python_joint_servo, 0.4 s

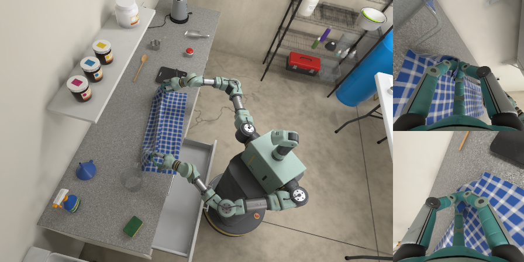R joints 99 120 -88 96 78 -56 -137, 261 -831 1044, 58 -59 -56, -40 40 -83, 0, tips 0 -6 146, 7 0 147, -8 6 146. L joints 77 -19 -82 64 35 -33 -123, 554 -404 1044, 48 -84 -24, 12 -21 97, 0, tips 0 7 147, 9 -5 147, -6 -2 147. Torso joints 333. Camera 765 154 2348, -34 -38 -86, -84 53 10
right.servo_j([1.727, 2.100, -1.538, 1.682, 1.360, -0.985, -2.388])
right.gripper.move(0.000)
right.move_thumb(0.000, -0.006, 0.146)
right.move_index(0.007, 0.000, 0.147)
right.move_middle(-0.008, 0.006, 0.146)
left.servo_j([1.351, -0.331, -1.439, 1.116, 0.612, -0.568, -2.143])
left.gripper.move(0.000)
left.move_thumb(0.000, 0.007, 0.147)
left.move_index(0.009, -0.005, 0.147)
left.move_middle(-0.006, -0.002, 0.147)
torso.move(0.333)

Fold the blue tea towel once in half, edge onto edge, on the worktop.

right.servo_j([1.709, 2.222, -1.591, 1.779, 1.470, -0.975, -2.502])
right.gripper.move(0.039)
right.move_thumb(0.000, 0.022, 0.126)
right.move_index(-0.027, -0.016, 0.115)
right.move_middle(0.025, -0.015, 0.116)
left.servo_j([1.305, -0.297, -1.441, 1.334, 0.701, -0.977, -1.951])
left.gripper.move(0.043)
left.move_thumb(0.000, -0.023, 0.126)
left.move_index(-0.028, 0.016, 0.114)
left.move_middle(0.029, 0.016, 0.114)
